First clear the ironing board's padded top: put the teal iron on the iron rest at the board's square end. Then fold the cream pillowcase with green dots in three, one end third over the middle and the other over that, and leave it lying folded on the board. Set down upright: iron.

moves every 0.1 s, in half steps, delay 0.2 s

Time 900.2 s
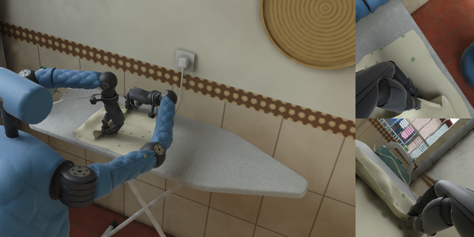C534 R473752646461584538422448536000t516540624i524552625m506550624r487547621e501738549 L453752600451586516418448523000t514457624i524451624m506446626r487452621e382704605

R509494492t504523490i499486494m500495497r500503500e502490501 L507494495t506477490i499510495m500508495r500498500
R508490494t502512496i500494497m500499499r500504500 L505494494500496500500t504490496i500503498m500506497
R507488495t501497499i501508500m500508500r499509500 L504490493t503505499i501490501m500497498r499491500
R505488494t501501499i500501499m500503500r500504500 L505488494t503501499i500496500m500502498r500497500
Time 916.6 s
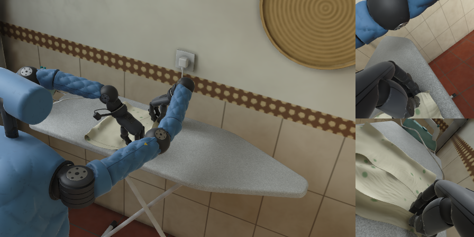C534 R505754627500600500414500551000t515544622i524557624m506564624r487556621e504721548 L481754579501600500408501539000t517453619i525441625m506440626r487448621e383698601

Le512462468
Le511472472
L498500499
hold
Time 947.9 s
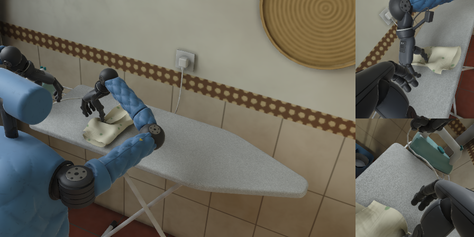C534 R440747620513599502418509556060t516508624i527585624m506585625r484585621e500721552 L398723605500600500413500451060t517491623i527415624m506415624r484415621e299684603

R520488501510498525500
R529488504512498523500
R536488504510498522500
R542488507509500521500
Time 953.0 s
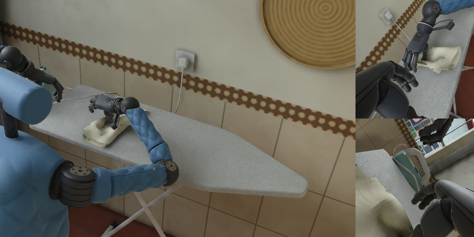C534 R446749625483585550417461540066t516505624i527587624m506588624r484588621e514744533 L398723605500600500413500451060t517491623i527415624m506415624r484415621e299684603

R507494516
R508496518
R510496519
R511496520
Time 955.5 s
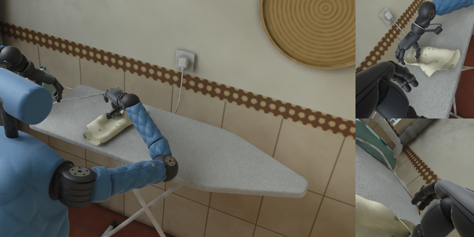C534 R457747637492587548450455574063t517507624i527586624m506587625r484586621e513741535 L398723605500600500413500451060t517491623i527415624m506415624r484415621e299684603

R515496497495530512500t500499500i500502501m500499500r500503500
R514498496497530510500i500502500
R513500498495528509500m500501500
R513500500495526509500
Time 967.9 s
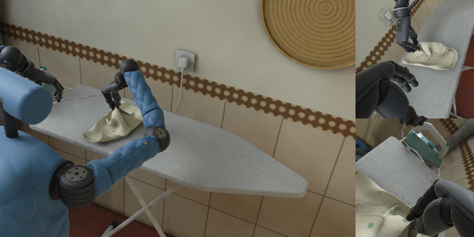C534 R460737621517599504417512555000t511541623i523547624m506553626r487548621e504720548 L398723605500600500413500451060t517491623i527415624m506415624r484415621e299684603

hold
hold
hold
hold
hold
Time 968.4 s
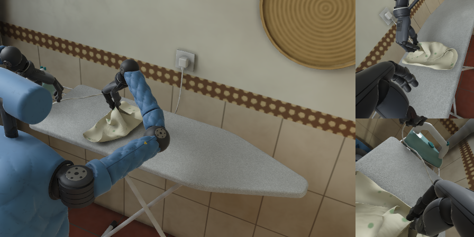C534 R460737621517599503417512555000t511541623i523547624m506553626r487548621e504720548 L398723605500600500413500451060t517491623i527415624m506415624r484415621e299683603

hold
hold
hold
R512498492503500508500 L520502507500492500500t500496500i500504500m500503500r500503500
R525496487507500516500 L542506515500486500500t500491500i499510500m500509500r501509500
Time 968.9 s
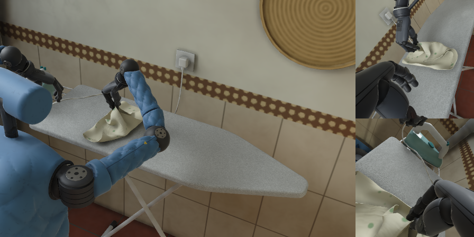C534 R460737621517599503417512555000t511541623i523547624m506553626r487548621e504719548 L398723605500600500413500451060t517491623i527415624m506415624r484415621e299683603

R533498483509498521500 L555510519500484500500t500498500i500501500m500501500r501506500
R530498484509498521500 L554510520500484500500t501487499i499507500m500503500r501506500
R529498485506498521500 L551512520500486500500t500499500i500502500m500502500r500502500
R529498485506498521500 L552514519501486498500t500497500i500505500m500505500r500504500
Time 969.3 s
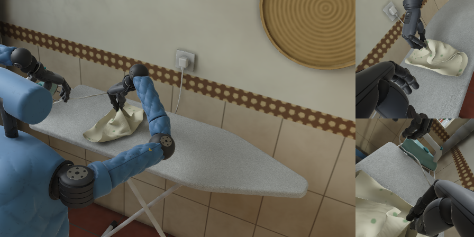C534 R465737619505600509416499555000t511541623i523547624m506553626r487548621e509724543 L407725609500600500418499443049t517486623i527421624m506419625r485422621e307680605

R531500482507498522500 L554516520501486498500t499499500i500503500m500505500r500503500
R535502480509498523500 L555516519500486500500t500498500i500501500m500501500e566490506
R537502482509498523500 L555518519500486500500t502479496i499511498m500506499
R534504482509498523500 L557520517503486500500t500499500i500501500m500502500
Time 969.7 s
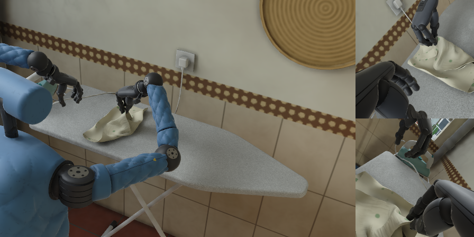C534 R471738616489598514417483553000t511541623i523546624m506553626r487548621e514730536 L419729614500600499425499434039t517481623i526426624m506425625r485426621e320678607

R526504485507498519500 L555522519501486498500t500492498i500505499m500504499
R518502489505498512500 L558524518501486498500t499509501i500495501m500499500
R508498494 L558526518501486498500t500507501
L555526516500488500500m500499501
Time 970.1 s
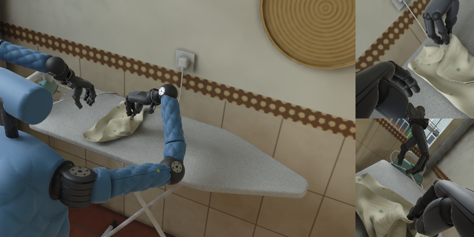C534 R477739613473594520420467550000t511540623i523546624m506553626r487548621e518737529 L432734618500600499432499427026t517472622i526431624m506428624r485426621e335677608

R498498499 L532514509500492500500t500503501e545506497
L509502502
hold
L496496499
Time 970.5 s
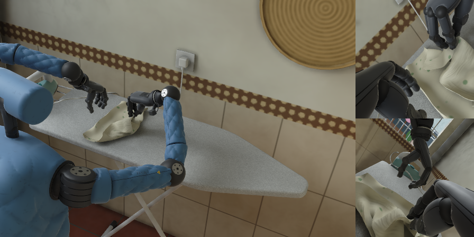C534 R478739613472594520420465550000t511540623i523546624m506553626r487548621e518738527 L442739621499600499438499422036t517480623i526427625m506427625r485426621e348679608

hold
hold
R496498499
L496496499
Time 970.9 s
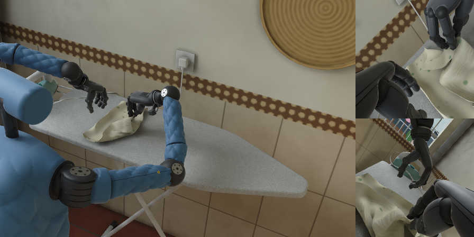C534 R478739613472594520420466550000t511540623i523546624m506553626r487548621e518738527 L442738621499600500438499422036t517480624i526427625m506427625r485426621e348678608

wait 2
L498498499
hold
R500492497502500501500 L501498496t500504500i500496500m500496500r500496500
R507486495 L507500492501496498500
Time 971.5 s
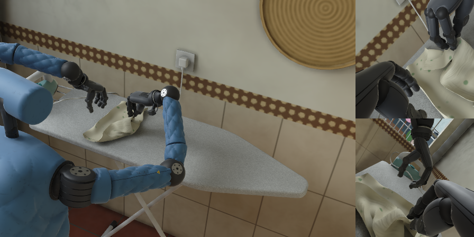C534 R478739613472594520420466550000t511540623i523546624m506553626r487548621e518738528 L442738621499600500438499422036t517480624i526427625m506427625r485426621e348678608

R511482494500500503500 L512500489501494498500
R512480492500500503500 L513500488500494500500
R512480492500500503500 L513500488500494500500
R512480492e503488497 L512502489501492498500
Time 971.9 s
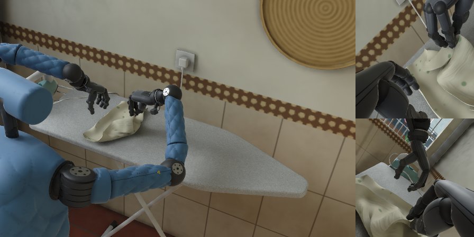C534 R480737612471593521421464549000t511540623i523546624m506553626r487548621e519738527 L444739619500600500440500420043t517483624i526423625m506423625r485423621e350678607

R511480494502500501500 L513502488501492498500
R509480492503500503500 L513500488500494500500
R508484494 L511500491500496500500
hold
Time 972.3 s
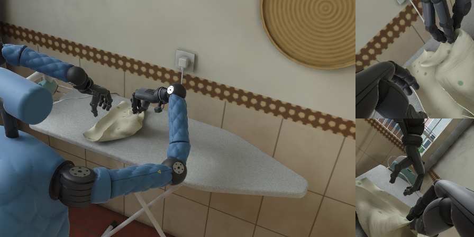C534 R483733611469593521421462549000t511540623i523546624m506553626r487548621e519736526 L447739617500600500444500417044t517483624i526423625m506423625r485423621e355678605

hold
hold
hold
R496492499 L497498495504512495500t500497500i500501500m500501500r500502500
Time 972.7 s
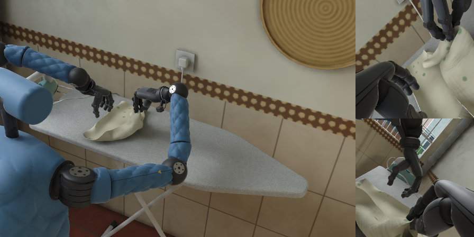C534 R484732610468592522422462549000t511540623i523546624m506553626r487548621e520735526 L448740616500600500446500416044t517483624i526423625m506423625r485423621e357678605

R494488498 L497500492508522491500t500492499i500503500m500502499
R494484498 L495500490506526490500t500497500i500501500m500501500
R495484496498500499500 L498500490506526490500t500501500i500501500m500501500
R497484497 L499500492509528489500e475510513
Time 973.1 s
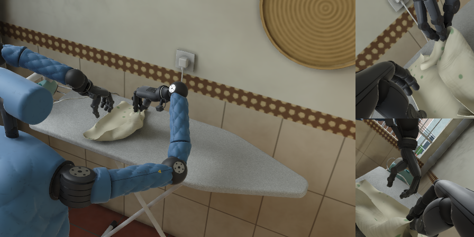C534 R484730610469592522422462549000t511540623i523546624m506553626r487548621e520735526 L448740615504600504437506422037t517479623i526425625m506424624r485424621e354678606

R496486499 L498502490509528489500
R494486498500500497500 L497500492508526491500
R494486498 L497500492506526490500
R495484496 L498500490508526488500
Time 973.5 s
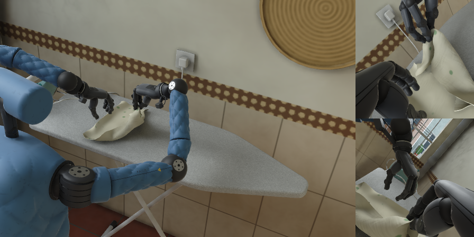C534 R483728610469593521421463549000t511540623i523546624m506553626r487548621e519733527 L449741614513599508423515438039t517481623i526425625m506425625r485424621e348680609

R497484497 L498502490509526489500
R497484497 L498502493508526491500
R497486497498500499500 L498500493508528491500e478520513
R494486498 L497500492506526490500
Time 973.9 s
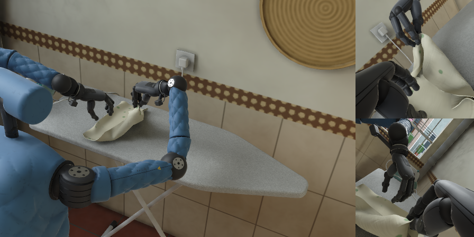C534 R483725610470593521421464549000t511540623i523546624m506553626r487548621e519731527 L449741612523597510414525455039t517481623i526425625m506425625r485424621e342684612

R494484498500500497500 L497500492508526488500
R497484497 L499502492509526489500
R497486497 L498502493508524491500
L498500493504516495500
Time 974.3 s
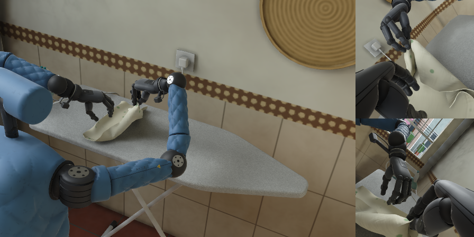C534 R482722610471594520420465550000t511540623i523546624m506553626r487548621e519729528 L450742611532594510409534475039t517481623i526425625m506425625r485424621e337688615

hold
hold
hold
hold
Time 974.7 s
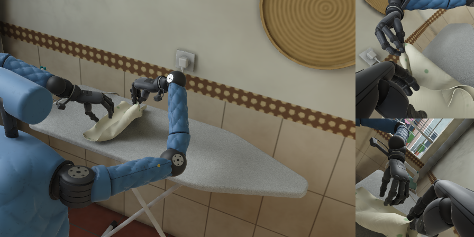C534 R482721609472594520420465550000t511540623i523546624m506553626r487548621e519729529 L450742610536593510408537485039t517481623i526425625m506425625r485424621e335690616

hold
hold
L500498497
hold
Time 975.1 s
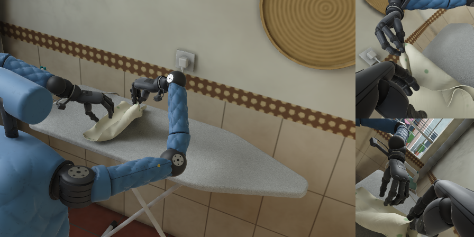C534 R482721609471594520420465550000t511540623i523546624m506553626r487548621e519729529 L450742610536593510408537485039t517481623i526425625m506425625r485424621e335690616

L498498499
hold
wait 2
L497498500501498498500e503500500
L497500503e503500500
